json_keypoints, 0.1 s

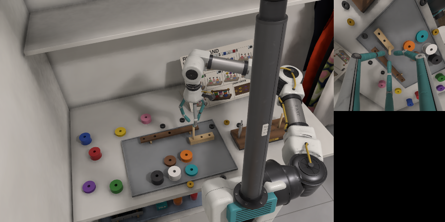R 545 -14 154, 0 0 -100, -37 93 0, 30, tips 0 -21 199, 18 11 199, -18 10 199. Base. Camera -339 273 1133, 70 -13 -70, -25 -97 -7
{"arm": {"points": [544.8, -13.9, 274.1, 553.8, -37.1, 154.1, 535.7, 9.3, 154.2], "thumb": [0.0, -21.3, 199.5], "index": [18.5, 10.7, 199.2], "middle": [-18.5, 10.4, 199.4]}, "base": [0.0, 0.0, 0.000]}

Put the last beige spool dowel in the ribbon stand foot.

{"arm": {"points": [544.6, -12.5, 262.1, 553.6, -35.4, 142.0, 535.5, 10.7, 142.1], "thumb": [0.0, -21.4, 199.5], "index": [18.5, 10.8, 199.1], "middle": [-18.8, 10.2, 199.4]}, "base": [0.0, 0.1, 0.000]}
